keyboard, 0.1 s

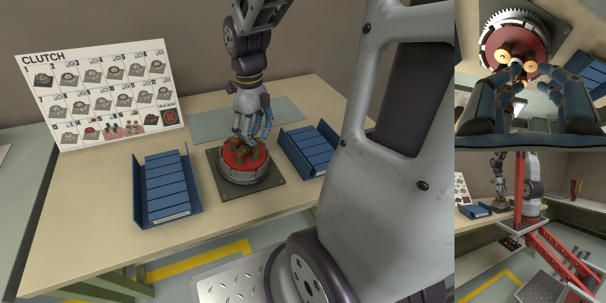R 75 392 396, 15 98 -16, 73 0 68, 25, tips 18 -21 147, 18 20 147, -18 19 146, -18 -19 146. Base. Head -19 49. Camera 1374, 0 76 65, 100 0 0

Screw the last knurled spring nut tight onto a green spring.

> d2 w4 q13 x1
